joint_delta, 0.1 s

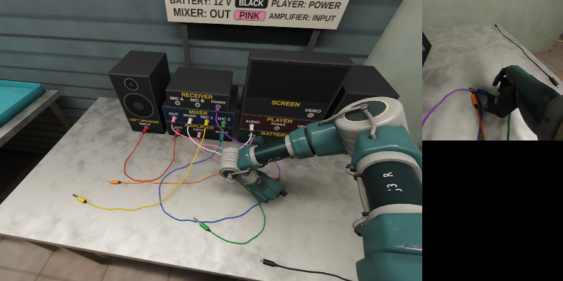R joints 87 29 -128 99 -104 99 44, 453 -237 38, 37 -39 -85, -72 -69 0, 13, tips 17 27 106, 18 67 108, 7 43 74, -10 40 66, -21 39 60. Torso joints 709. Base. Camera 133 -7 649, 67 -3 -74, -5 -100 0

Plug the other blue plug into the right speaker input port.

R498501499497497497497501t500500501i500501500m500500500r500500500l500500500 B500500500
